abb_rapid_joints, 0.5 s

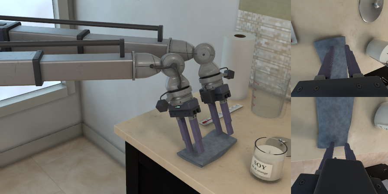R joints -10 153 214 -18 -75 -38, 881 -104 955, 31 -26 -92, 70 -59 40, 28. L joints -7 217 238 13 -70 -125, 973 -2 955, 31 -26 -92, 70 -59 40, 28. Torso joints 684. Camera 808 -930 1519, -7 89 -45, 100 8 1
T_ROB_R: MoveAbsJ [-9.5,152.5,213.9,-18.4,-74.7,-38.0], vmax, fine, tool0;
T_ROB_R: g_MoveTo 27.6;
T_ROB_L: MoveAbsJ [-7.5,217.4,238.0,13.2,-70.1,-124.9], vmax, fine, tool0;
T_ROB_L: g_MoveTo 27.6;
Set_torso [684.2];

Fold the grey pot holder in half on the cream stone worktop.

T_ROB_R: MoveAbsJ [-9.6,152.5,213.9,-18.4,-74.7,-38.0], vmax, fine, tool0;
Set_torso [724.3];
